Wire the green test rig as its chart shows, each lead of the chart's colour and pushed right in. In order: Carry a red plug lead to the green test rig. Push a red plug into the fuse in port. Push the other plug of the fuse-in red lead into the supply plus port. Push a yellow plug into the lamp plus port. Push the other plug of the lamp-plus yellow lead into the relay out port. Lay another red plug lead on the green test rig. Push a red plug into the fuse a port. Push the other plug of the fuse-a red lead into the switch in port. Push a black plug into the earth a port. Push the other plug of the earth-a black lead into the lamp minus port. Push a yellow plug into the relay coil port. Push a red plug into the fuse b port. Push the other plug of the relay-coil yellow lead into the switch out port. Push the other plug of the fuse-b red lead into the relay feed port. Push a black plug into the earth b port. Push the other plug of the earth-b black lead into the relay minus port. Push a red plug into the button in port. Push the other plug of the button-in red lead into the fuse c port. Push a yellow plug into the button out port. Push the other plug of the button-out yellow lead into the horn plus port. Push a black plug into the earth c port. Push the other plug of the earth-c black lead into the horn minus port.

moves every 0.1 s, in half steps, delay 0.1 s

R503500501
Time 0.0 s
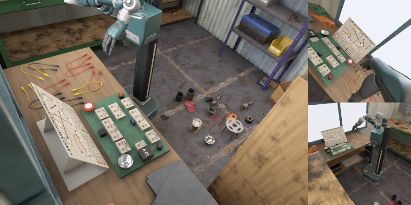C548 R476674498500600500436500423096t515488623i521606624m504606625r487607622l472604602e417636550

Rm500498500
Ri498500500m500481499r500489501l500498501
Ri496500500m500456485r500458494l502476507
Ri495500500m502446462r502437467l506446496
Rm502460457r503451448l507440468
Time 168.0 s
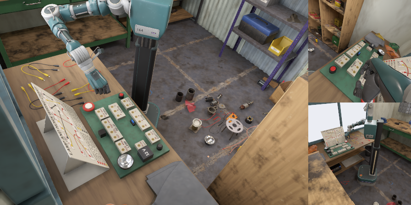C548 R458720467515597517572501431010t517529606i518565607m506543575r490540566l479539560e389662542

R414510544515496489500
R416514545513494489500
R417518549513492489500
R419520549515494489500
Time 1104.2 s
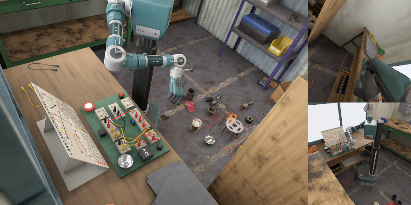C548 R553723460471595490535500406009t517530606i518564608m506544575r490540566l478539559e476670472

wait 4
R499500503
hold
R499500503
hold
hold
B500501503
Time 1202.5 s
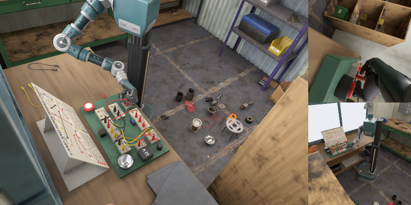C548 R495737459484539409599500483009t517530606i518564608m506544573r490541565l478539559e402694526

hold
hold
R502496506
R504492511
R504490518
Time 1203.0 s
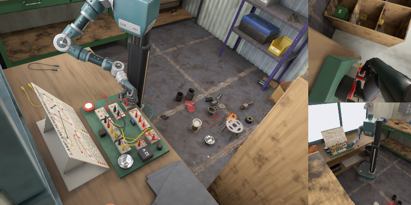C548 R495737460485539409599500483009t517530606i518564608m506544574r490541566l479539560e402694526

R505488521
R505488520e496498499
R505490515
R504494507
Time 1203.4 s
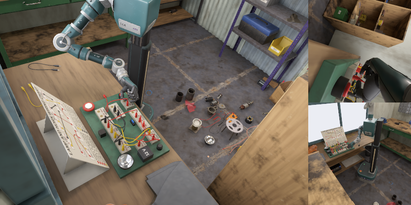C548 R495735463485539409599500483009t517530606i518564608m506544574r490541566l479539560e401694527

hold
hold
hold
R503490503504498499500
R504478507512496498500
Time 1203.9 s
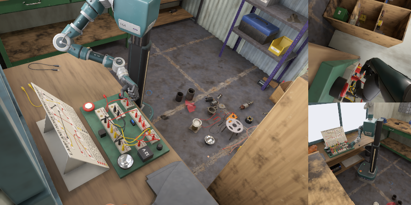C548 R496734464484539409599500483009t517530606i518564608m506544574r490541566l479539560e401694526

R506464511520494497500
R505458513528490497500
R496462514534486499500
R487470513536484500500e466402457
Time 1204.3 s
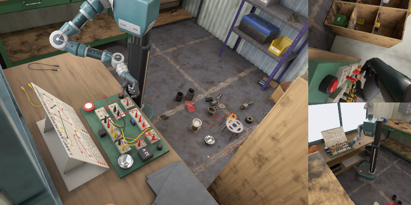C548 R496728467491553416599500489009t517530606i518564608m506544574r490541566l479539560e396683519

R479478513536482500500
R474482515537482502500
R467486520537482502500
R462486524537480502500
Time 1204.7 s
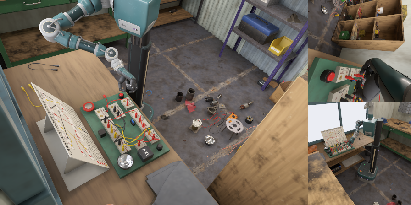C548 R492724470500572431600502502009t517530606i518564608m506544574r490541566l479539560e390661513

R458486525539480502500
R457488523539482504500
R458490521537482504500
R459494516535482505500
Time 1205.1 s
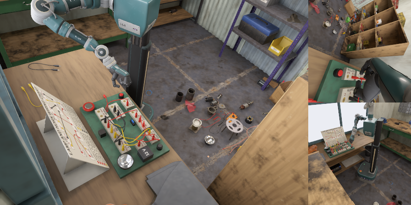C548 R484722476506586450599501515009t517530606i518564608m506544574r490541566l479539560e389638510

R465498508527488504500
R473504503518492504500e570420476
R480508505512494504500e530472490
R480508505513494506500e509494497
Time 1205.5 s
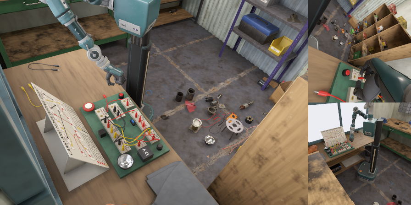C548 R477722479508595468597500525009t517530606i518564608m506544574r490541566l479539560e405610503

R482508504512494504500e499500498
R482508504513494506500e499502498
R473520503518490509500e498516494
R459538503527484510500e498534488
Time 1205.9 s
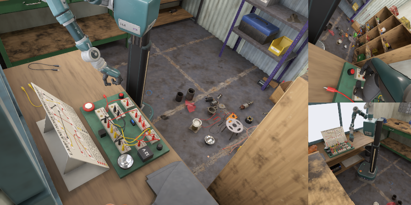C548 R473724480507597476596500528009t517530606i518564608m506544574r490541566l479539560e405610503

R451554500534482512500e505550477
R460560495534482514500e513564470
R479560494527486510500
R493558498517490507500e509570478
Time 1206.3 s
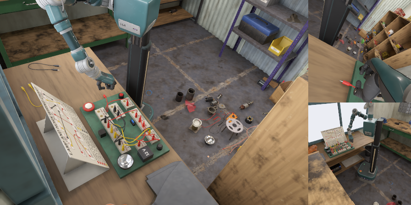C548 R464734480501600497592500540009t517530606i518564608m506544574r490541566l479539560e406619499

R500550500
R502538499e496546495
R502520499
R502508499
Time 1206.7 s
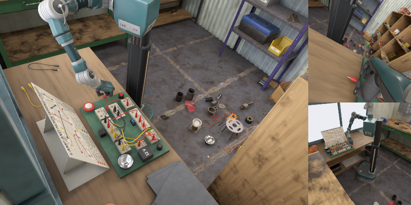C548 R462744480498600505590500544009t517530606i518564608m506544574r490541566l479539560e407631496

hold
hold
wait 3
R500498500
hold
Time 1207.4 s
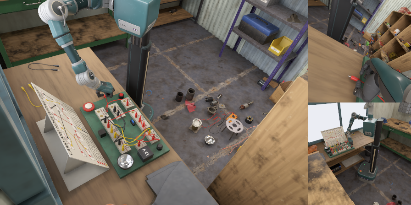C548 R462745480498600504590500544009t517530606i518564608m506544574r490541566l479539560e407632496

hold
hold
R503500501
R503504501501502502500e494512502
R503508501501504502500
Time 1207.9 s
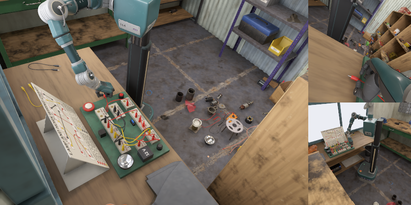C548 R462745480498600504590500544009t517530606i518564608m506544574r490541566l479539560e406632496

R501510502500506500500e487520506
R500512500500506500500
R500510500e489522506
R503510501
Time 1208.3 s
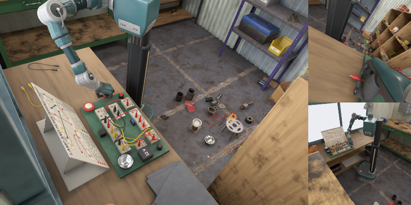C548 R462747479498600505592500540009t517530606i518564608m506544574r490541566l479539560e404636497

R503510501500502500500e491520505
R503510501e491520505
R503510501
R503508501e495518504
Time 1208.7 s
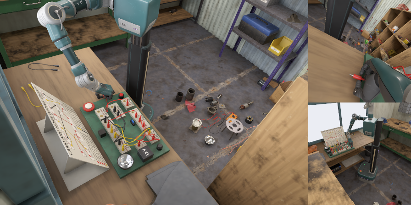C548 R462749480498600505592500539009t517530606i518564608m506544574r490541566l479539560e403639498

R502504499
hold
R503500501
hold
hold
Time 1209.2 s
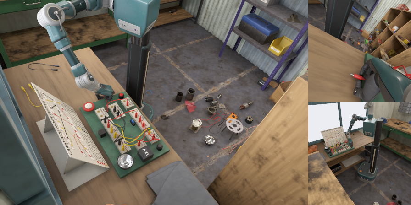C548 R462750480498600505592500539009t517530606i518564608m506544574r490541566l479539560e402640498

Rm500500501
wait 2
Rt500505500i501495500
hold
Ri500495500
Ri500495500
Ri500499500
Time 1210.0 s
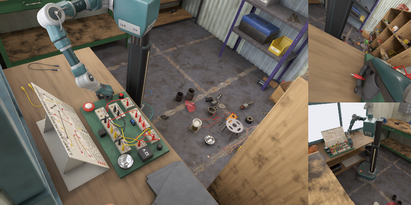C548 R462750480498600505592500539002t517534606i518560608m506544574r490541566l479539560e402640498

Rt501500499i501497498m500500499r500500499l500500499
Rt501504497i501495496m500500497r500500497l500500498
Rt501507495i502492495l500500497
Rm500500497r500500497
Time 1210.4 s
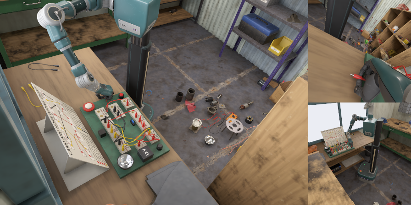C548 R462750480498600505592500539001t518534606i519557607m506544573r490541565l479539559e402640498

Rt500508497i501492497m500500497r500500497l501500497
Rm500500497
Rt501508497m500500497r500500497l501501498
Rm500500497l500500498
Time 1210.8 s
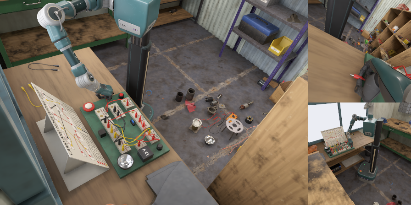C548 R462750480498600505592500539000t517535606i519556607m506544569r490541561l480539555e402640498

Rm500500497r500500497l500500498
hold
Rm500500497r499501498l500501498
hold
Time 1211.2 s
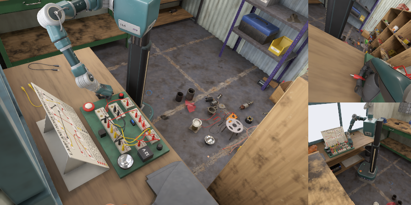C548 R462750480498600505592500539000t517535606i519556607m506544566r491540558l479539553e402640498

hold
R503494501m500501498r500501499l500501499
R501490502
R501486504e488500508
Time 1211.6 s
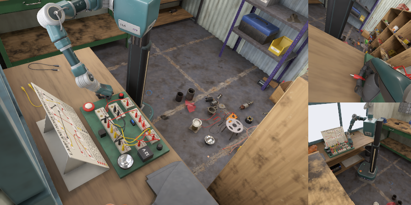C548 R462749480498600505592500539001t517535606i519556607m507545563r490542557l479541551e402640498

R499484504r500501499l500501500
R499480504e485498511
R499478503
R501472502e482498515
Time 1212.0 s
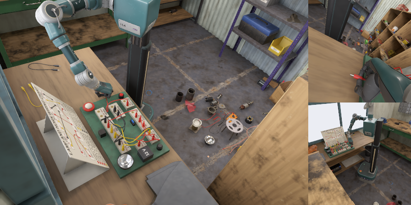C548 R461746480498600505592500539001t517535606i519556607m507545562r490543556l478542551e400639500

R504468501500498500500e482498515
R505464502503498501500e484498514
R508458506503496501500e486492513
R509450508503496501500e482490517
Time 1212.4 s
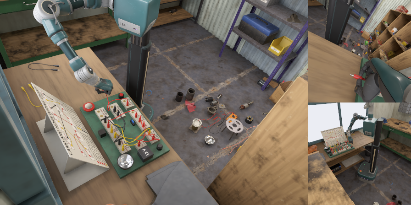C548 R462738481498600506591500541001t517535606i519556607m507545562r490543556l478542551e396637504

R508442506501496502500
R508438506503496501500
R509432508503494501500
R510424509503494501500
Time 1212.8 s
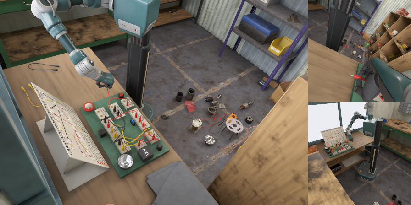C548 R463726482497600507590500544001t517535606i519556607m507545562r490543556l478542551e394630506

R511416509503494501500
R516412505503492501500
R523408500502492499500
R535406492500492500500
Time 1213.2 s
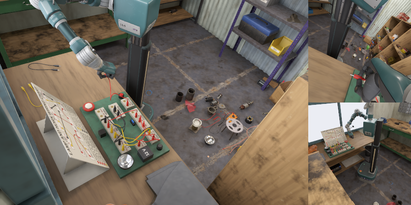C548 R466708483496600508587500549001t517535606i519556607m507545562r490543556l478542551e394619508

R545404485500492500500
R549406477500492500500
R548412467500490500500
R551420451497486497500
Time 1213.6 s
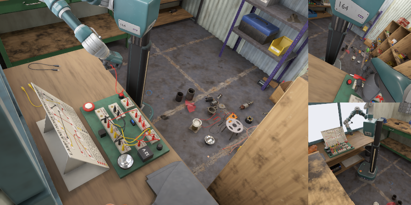C548 R474690479496600507585500553001t517535606i519556607m507545562r490543556l478542551e399612507

R558428436494482496500
R567440424494480494500
R572452419492482494500
R573472424489482491500
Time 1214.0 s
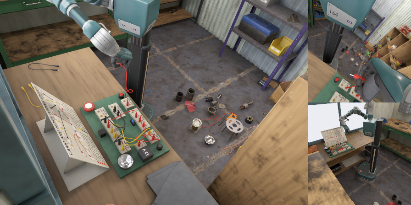C548 R485676465498600503577499563000t517535606i519556607m507545562r490543556l478542551e410609500

R574492437485480488500
R577514446483480482500e553556459
R578526450481482481500e543582458
R572532457480484479500e535592465
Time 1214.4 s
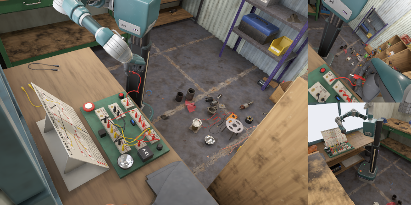C548 R503677450510599492567499574000t517535606i519556607m507545562r490543556l478542551e427620488

R562532464480484479500e531586474
R550534472482486479500e522576484
R539532478482490479500
R533532485485492480500
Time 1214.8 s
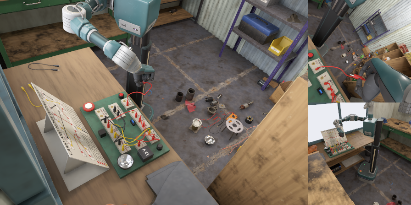C548 R514682443524596483560499580000t517535606i519556607m507545562r490543556l478542551e431632485

R530532488485494482500
R528530490488494483500
R523530494489496485500
R520528497491496486500
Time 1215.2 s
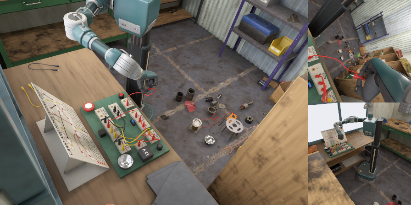C548 R520689440537590476556500583000t517535606i519556607m507545562r490543556l478542551e432640484

R516524499492496488500
R515520499492496490500
R513518500493498492500
R509516501496498493500
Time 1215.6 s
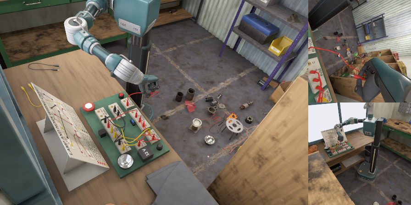C548 R524694439545585471553500585000t517535606i519556607m507545562r490543556l478542551e432647485

R507514502496498495500
R505510502496498495500
R503508503
R501506502
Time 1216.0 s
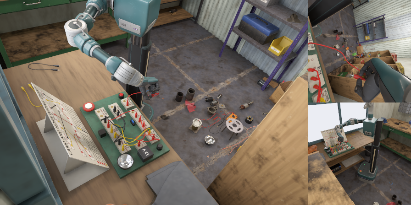C548 R525696439548582470552500585000t517535606i519556607m507545562r490543556l478542551e432650485

R501504502499500498500
hold
hold
hold
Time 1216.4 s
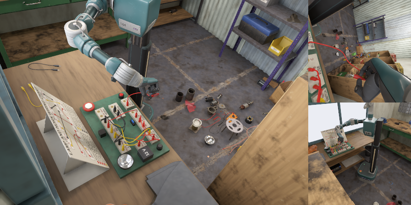C548 R525697439549582470552500585000t517535606i519556607m507545562r490543556l478542551e432650485

R501498502
hold
R499498503
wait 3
R501500504
R499502504497500499500
R498504505497502497500
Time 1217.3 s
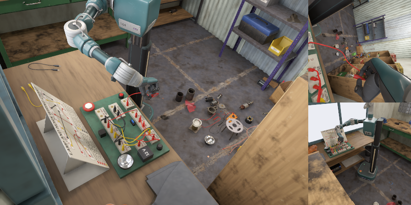C548 R525697439549582470552500585000t517535606i519556607m507545562r490543556l478542551e432650485

R496506506496504495500
R494510506495506491500
R490516508492506488500
R487524513489508485500
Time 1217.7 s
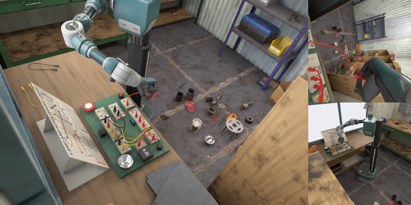C548 R524698440552578466555500584000t517535606i519556607m507545562r490543556l478542551e428652486

R485532518485510482500
R481540524484512478500
R474544524483514476500
R466548524485520480500
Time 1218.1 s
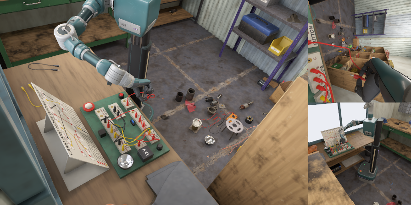C548 R520706443560565452562500578000t517535606i519556607m507545562r490543556l478542551e414664495

R462550524487528486500
R460552524487530487500
R459552522488530489500
R465552516490526489500
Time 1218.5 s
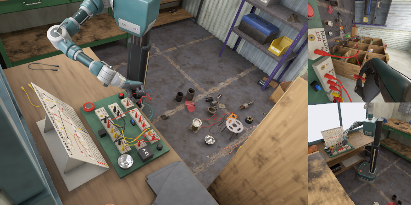C548 R512715447555555437575500566000t517535606i519556607m507545562r490543556l478542551e405671504

R474550511492524490500
R483550506497520491500
R490544501500516494500
R494534500501512496500t501509496i502491496
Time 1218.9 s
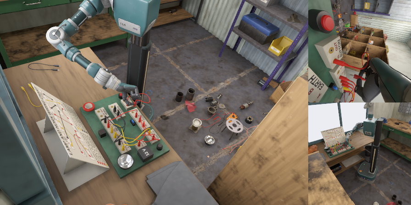C548 R506725448548548427585497553000t517535606i519556607m507545562r490543556l478542551e399680514

R496522499499508496500
R498516501499504496500
R500510500499504498500
hold
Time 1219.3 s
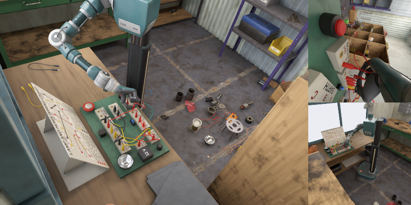C548 R505730448545547424587495549000t517535606i520556608m507545562r490543556l478542551e400686519

hold
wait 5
R504500501
hold
hold
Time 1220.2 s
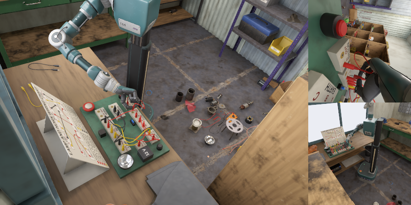C548 R505730448544547424588495548000t517535606i520555608m507545562r490543556l478542551e400686519

hold
R503504501
R503506501
R505508502
R505508502
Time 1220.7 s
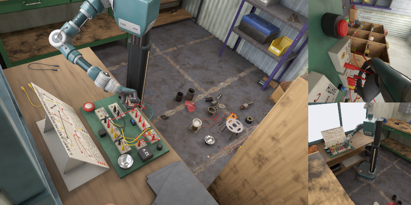C548 R505731448544547424588495548000t517535606i520555608m507545562r490543556l478542551e400687519

R504510501
R502508499
hold
hold
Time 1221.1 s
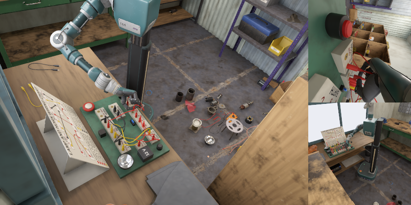C548 R505732448544547424588495548000t517535606i520555608m507545562r490543556l478542551e401688520

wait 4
R503500503
hold
R501500504
hold
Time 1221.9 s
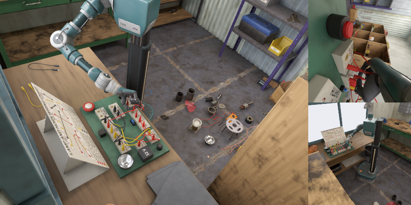C548 R506733448544547424588495548000t517535606i520555608m507545562r490543556l478542551e401688520

R503502501
hold
R503502501
R503502501
